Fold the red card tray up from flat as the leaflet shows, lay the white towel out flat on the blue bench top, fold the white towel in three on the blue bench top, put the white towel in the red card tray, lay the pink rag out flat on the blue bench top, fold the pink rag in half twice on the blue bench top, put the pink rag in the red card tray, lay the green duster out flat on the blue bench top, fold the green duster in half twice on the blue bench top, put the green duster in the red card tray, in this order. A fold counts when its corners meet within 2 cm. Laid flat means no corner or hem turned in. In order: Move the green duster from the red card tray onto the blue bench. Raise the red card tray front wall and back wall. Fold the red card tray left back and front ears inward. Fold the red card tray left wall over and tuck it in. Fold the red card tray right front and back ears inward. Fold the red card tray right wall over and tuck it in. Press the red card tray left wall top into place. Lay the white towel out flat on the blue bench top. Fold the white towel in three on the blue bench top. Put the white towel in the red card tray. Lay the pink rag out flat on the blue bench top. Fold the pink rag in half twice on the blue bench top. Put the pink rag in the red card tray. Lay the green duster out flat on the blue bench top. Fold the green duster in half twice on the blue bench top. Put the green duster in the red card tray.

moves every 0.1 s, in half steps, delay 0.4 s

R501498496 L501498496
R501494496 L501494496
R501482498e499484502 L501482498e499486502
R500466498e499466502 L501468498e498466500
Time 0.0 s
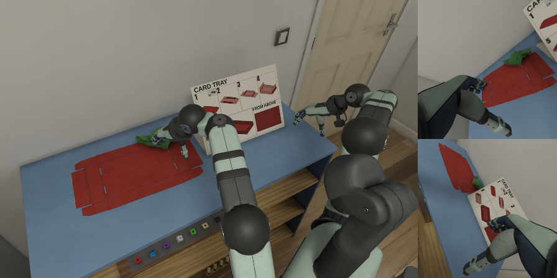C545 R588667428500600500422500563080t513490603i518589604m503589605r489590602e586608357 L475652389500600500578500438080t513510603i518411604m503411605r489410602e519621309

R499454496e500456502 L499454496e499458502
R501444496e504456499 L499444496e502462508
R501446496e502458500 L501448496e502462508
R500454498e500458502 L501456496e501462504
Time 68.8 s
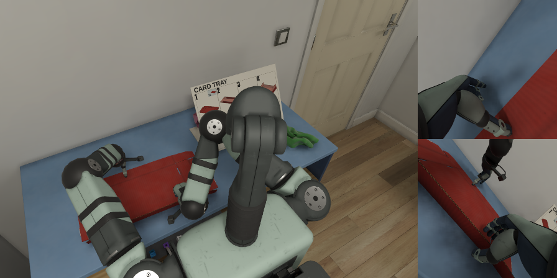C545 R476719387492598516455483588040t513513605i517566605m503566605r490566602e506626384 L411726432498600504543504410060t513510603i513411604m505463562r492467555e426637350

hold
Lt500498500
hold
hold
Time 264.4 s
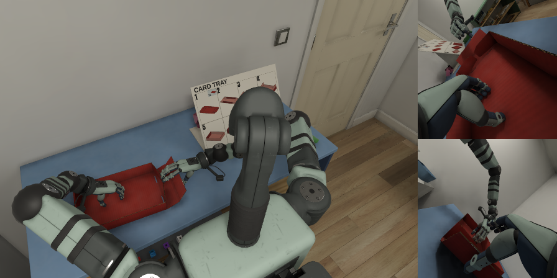C545 R466712403435570471436429472080t512491604i518588605m503589606r490590603e569661421 L411726390501600501415501447050t514493605i517431605m503430605r489430602e409633328

R482482492499500504500
R486478495497500505500 Lt496495500
R486476495498500507500t501505502
R486476495496500509500t501508503
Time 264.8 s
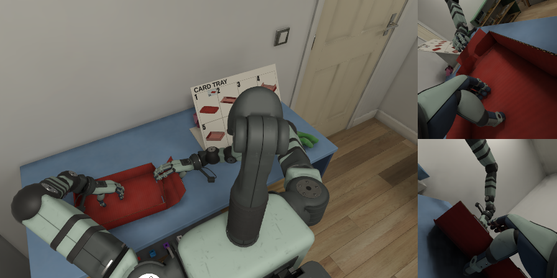C545 R460716405431566470439425474080t512490603i518589604m503590606r490590603e563666421 L411726390501600501415501447049t514492604i517431605m503430605r489430602e409633328

R486480495496500509500t501508503 Lt497494500
R486484495496500509500t501506502
R486486495496500509500 Lt497495500
R486490493496500507500
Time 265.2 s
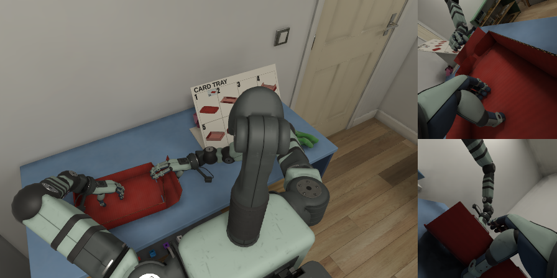C545 R457711405428562469443422475080t513486602i518589604m503590606r490590603e562667420 L411726390501600501415501447049t512492604i517431605m503430605r489430602e409633328

R483492492496500507500t500504501
R484494494498500507500
R488498495499500504500t500503501
R493500496t499502501
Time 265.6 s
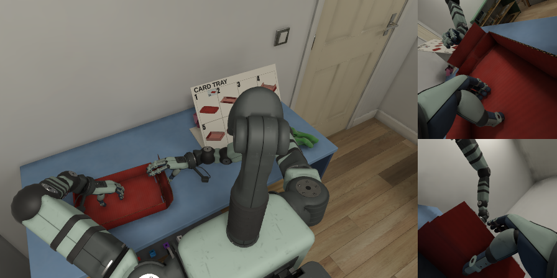C545 R454708404424557467448418477080t513490603i518589604m503590606r490590603e561669420 L411726390501600501415501447048t512491604i517431605m503430605r489430602e409633328

hold
R498500499
Rt499501500e503510497
hold
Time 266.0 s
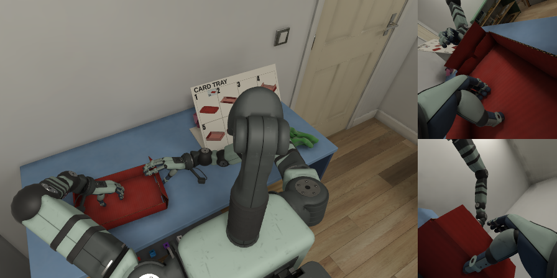C545 R451707402422553466451415479080t513491604i518589604m503590606r490590603e559671420 L411726390501600501415501447048t512491604i517431605m503430605r489430602e409633328

Rt499500500
hold
hold
Rt500501500 Lt498495500
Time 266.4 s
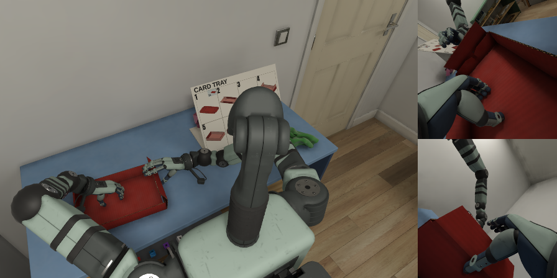C545 R451707402422553466451415479080t513491604i518589604m503590606r490590603e560672419 L411726390501600501415501447048t512491604i517431605m503430605r489430602e409633328

R500500502497500505500t501500500i500497501m500497500r500496500
R505502503495500512500t500503501i500498501m500499500r500493500
R507504504493500514500t500508502i500496501m500498500
R510508506495500514500
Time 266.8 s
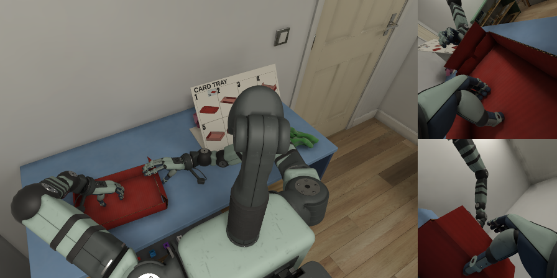C545 R451707402422553466451415479080t512490603i518589604m503590606r490590603e559672419 L411726390501600501415501447048t512491604i517431605m503430605r489430602e409633328

R509510504495500512500t500509502i500496501m500496500r500497500
R507510502496500509500t500507502
R502510501i500500499r500497500
R502510500t500504501m500498500
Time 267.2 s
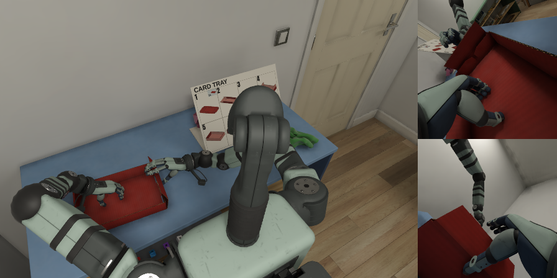C545 R453707403419546464458411482080t513492604i518584606m503588606r490584603e560677418 L411726390501600501415501447048t512491604i517431605m503430605r489430602e409633328

R500510502
R500510502500500498500
R500506500501500498500i500503499
R500504500
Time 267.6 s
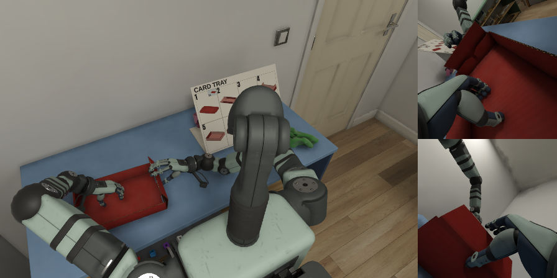C545 R454709404416541463463409483069t513499606i517579607m503584605r490581603e560681417 L411726390501600501415501447048t512491604i517431605m503430605r489430602e409633328

hold
hold
hold
R495500497503500489500 Lt498496500
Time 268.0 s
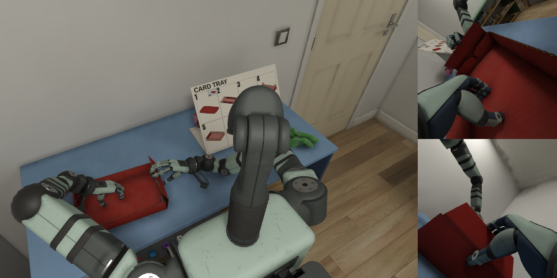C545 R455710404417542464462409483067t513501606i517578607m503583605r490580603e560681417 L411726390501600501415501447048t512491604i517431605m503430605r489430602e409633328

R491502496507500480500
R491500496511500477500
R491500496511500477500 Lt498496501
R490500494514500472500
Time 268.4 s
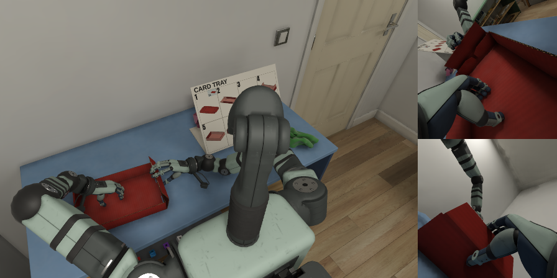C545 R455711404417543464461410483067t513501606i517578607m503583605r490580603e560679417 L411726390501600501415501447048t512491604i517431605m503430605r489430602e409633328

R490502494515500467500
R491504496514500466500
R488506495514500466500
R488506495516500465500
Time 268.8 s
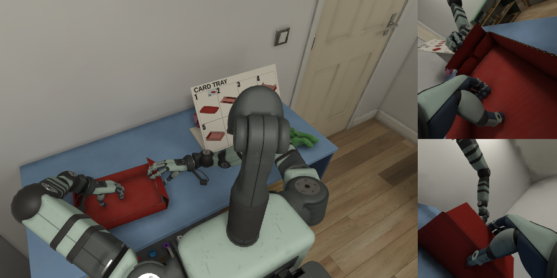C545 R453712403426559468445420476067t513501606i517578607m503583605r490580603e559668420 L411726390501600502415501447048t513491605i517431605m503430605r489430602e409633328

R488508495516500467500t500502500i500503499 Lt498495499
R489510497515500467500t500503500i500502499
R491508498513500470500t500505500i500501499m500499500
R496504499508500482500t500506501i500501500m500498500r500499500
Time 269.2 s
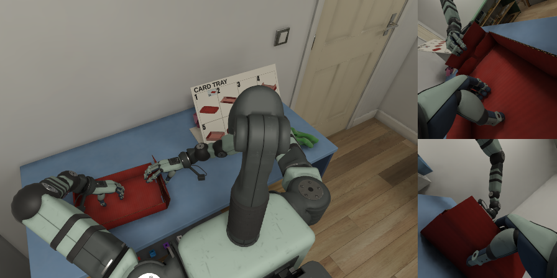C545 R452713403445580476427440468067t513500606i517578607m503583605r490580603e554653421 L411726390501600501415501447048t513492605i517431605m503430605r489430602e409633328

Rt500507501i500500499
R500500500t500507500i500500499m500498500
Rt500508500i500498499m500498500 Lt498497500
Rt500508500i500498500m500497500r500498500
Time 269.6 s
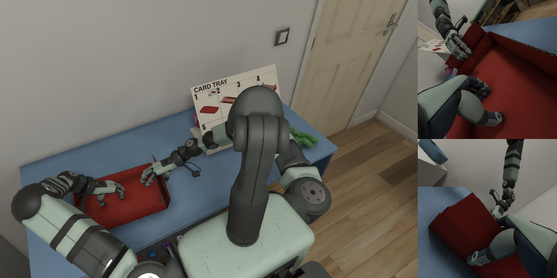C545 R451716402464592485416461463064t513502606i517576608m503583605r490580603e548644419 L411726390501600501415501447048t513491604i517431605m503430605r489430602e409633328

Rt500509499i500496500m500496500r500497500
Rt500510499i500496500m500496500
Rt500510499i500495500m500496500r500498500
Rt500511498i500494499m500495500r500496500 Lt498496501
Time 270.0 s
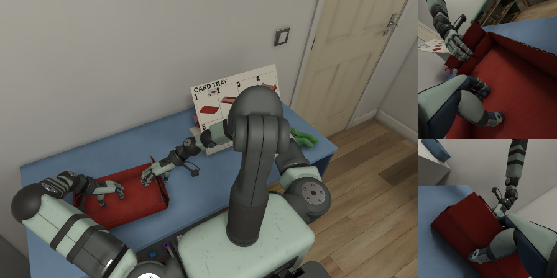C545 R451716402465593485415462463057t513508606i517575607m503580605r490580602e548644419 L411726390501600501415501447048t513491604i517431605m503430605r489430602e409633328

Rt500513497i500493498m500494499r500495500
Rt501520494i500487497m500488498r500494500
Rt501522493i500485497m500485498r500493500
Rt501520494r500491500
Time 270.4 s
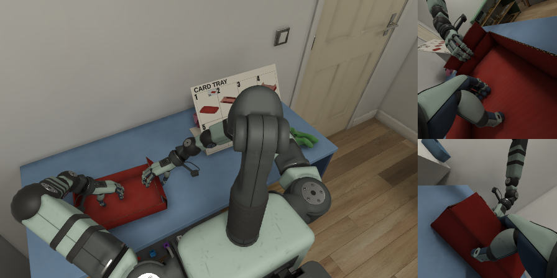C545 R451716402465593485415462463046t513513606i517570607m503576605r490577602e548644419 L411726390501600501415501447048t513491604i517431605m503430605r489430602e409633328

Rt501512497i500496500m500493500r500489500
Rt500507499i500503501m500498501r500489500
Rt500503499i501506501m500501501
R491496496499500504500t500502499i500502500m500501500r500499500
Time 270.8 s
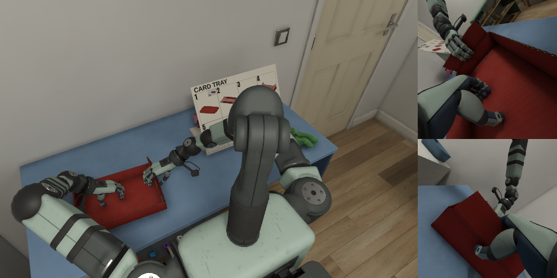C545 R451716403466593485415462463024t513522604i517556604m503562604r490569602e548644419 L411726390501600501415501447049t513492605i517431605m503430605r489430602e409633328

R486492495497500511500t500501499i500497499m500500499r500505500 Lt498495499
R486486493492500518500r500506500e514534507
R488482495488500528500t500505500i500498500m500501500r500505500 Lt499495499
R493476496485500533500t500507499m500502500r500504500 Lt499494500
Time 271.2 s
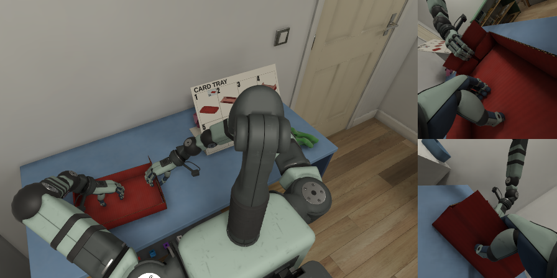C545 R451716403465592485415462463024t513521604i517557604m503559604r490557603e548644419 L411726390501600501415501447049t512492605i517431605m503430605r489430602e409633328

R495472497484500535500t501509499i500502500r500503500
R500476498485500537500t501509499i500504500m500505500r500505500
R504482501485500537500t501505499i500513501m500509501r500508500 Lt500492500
R507486502484500535500t501500499i500517501m500513501r500510500
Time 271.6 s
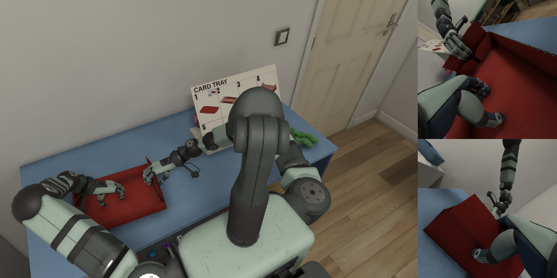C545 R449713402452585479422447466033t512511605i517554604m503559604r490563603e552652420 L411726390501600501415501447049t512493604i517431605m503430605r489430602e409633328

R509490504484498535500t501495500i500517501m500514501r500511500 Lt500491500
R512494505486500534500t500490501i500514501m500513501r500511499
R514496505486500534500t500486500i500512500m500512500r500511499 Lt501491501
R514498505486500528500t500482498i500508500m500512500r500511500 Lt501491501
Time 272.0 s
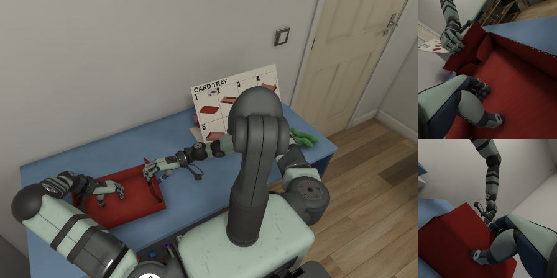C545 R449708402432567470439426474041t513510604i517562605m503566604r490570603e558664421 L411726390501600502415501447050t511493604i517431605m503430605r489430602e409633328

Rt500480495i500510499m500509500r500508500
R502502500499500504500 Lt502491500
R500502498
Rt500499499
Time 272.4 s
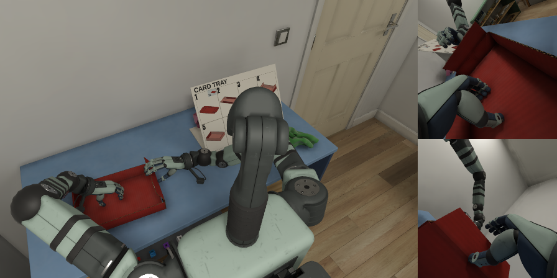C545 R452705403418544464459410482069t513499605i517581606m503582605r490584602e559677418 L411726390501600502415501447049t511492604i517431605m503430605r489430602e409633328

Rt502502500
Rt501504501 Lt502491500
R502500501t500506502
Rt501507503
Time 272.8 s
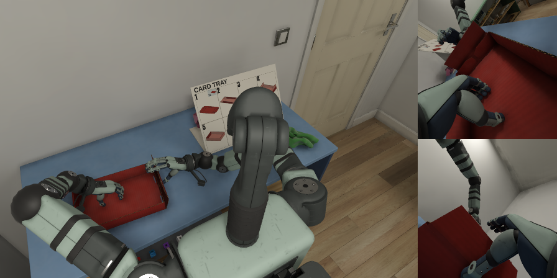C545 R452705403416541463463409483080t513483600i517589604m503589605r490590602e559678418 L411726390500600502415501447049t512492605i517431605m503430605r489430602e409633328

Rt497508503
Rt501508502
Rt500508502 Lt502490499
Rt503506501
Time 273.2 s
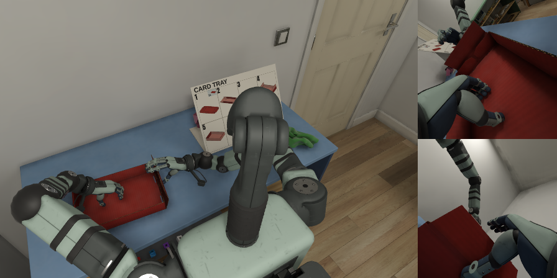C545 R453705403416541463463409483080t514486601i517589604m503589605r490590602e559678418 L411726390500600502415501447049t512492605i517431605m503430605r489430602e409633328

Rt504504501
Rt504502500
Rt502500499
hold
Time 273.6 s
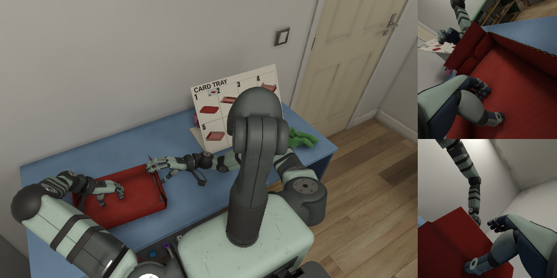C545 R453705403416541463463409483080t513493603i517589604m503589605r490590602e559678418 L411726390500600502415501447049t512492605i517431605m503430605r489430602e409633328

Lt503490500
hold
Rt499500500
hold
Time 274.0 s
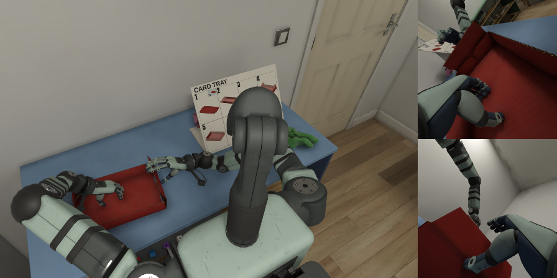C545 R453705403416541463463409483080t516494603i517589604m503589605r490590602e559678418 L411726390500600502415501447048t512492604i517431605m503430605r489430602e409633328

hold
hold
Rt499501500
Lt502489500
Rt499501500
Rt498501500
Lt503489500
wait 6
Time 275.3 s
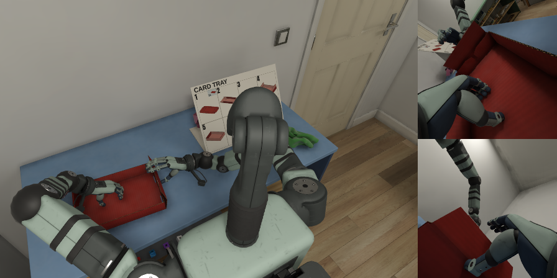C545 R453705403416541463463409483080t513493602i517589604m503589605r490590602e559678418 L410726390500600502415501448048t512491605i517431605m503430605r489430602e409633328

Rt498500500
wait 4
R495490497502500493500t499505502i500497501m500495500r500495500
R491480496505500486500t499506502i500496501m500496500r500496500
R488476495506500484500t499503501i500499501m500499500r500499500
R488482493508500483500t500503501i500498500m500499500r500499500
R485484491508500482500t500502501
R481486490509500479500t500503502i500497501m500497500r500497500
R478498487511500477500t500504501i500498500
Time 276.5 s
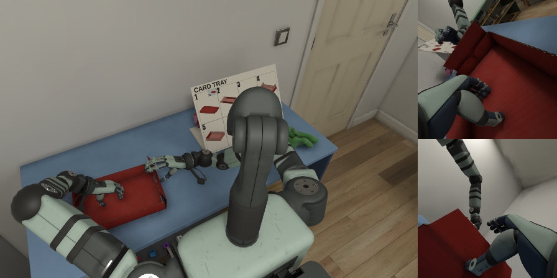C545 R451703403419547465457412481077t512496603i517586605m503585605r490586602e559671420 L410726390500600502415501448048t513491605i517431605m503430605r489430602e409633328

R476506487512500472500t500503501i500497500e475458500
R479514489515500467500t501500500m501500500r500497500
R481518490515500467500t501506501i500497501m500497500r500495500
R482520492515500467500t502520500i500490502m500493500
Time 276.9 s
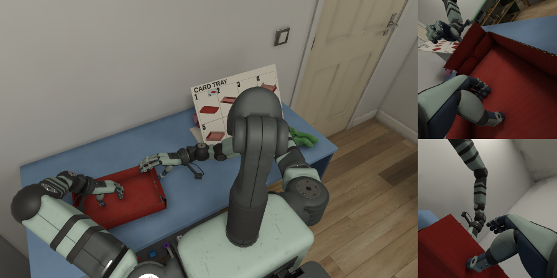C545 R448700401427561468444421476074t512497605i517584605m503584605r490585602e557660421 L411726390500600502415501448048t513491605i517431605m503430605r489430602e409633328

R482522494515500467500t502525499i500487502m500492500r500496500
R484522494515500467500t502533495i500482500m500490499r500497500
R486524493514500466500t502532490i500480497m500488499
R486522495514500466500t499479499i500507498m500501500r500498500
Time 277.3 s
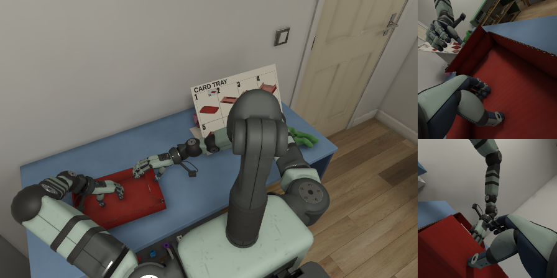C545 R444704399444579475428439468068t512501605i517581606m504582605r490581602e550650420 L411726390500600502415501448048t512491605i517431605m503430605r489430602e409633328

R488522495515500467500t498462501i500514499r500499500
R493520498515500471500t498453501
R498518499513502476500t499466496
R500512500506502484500t500478495
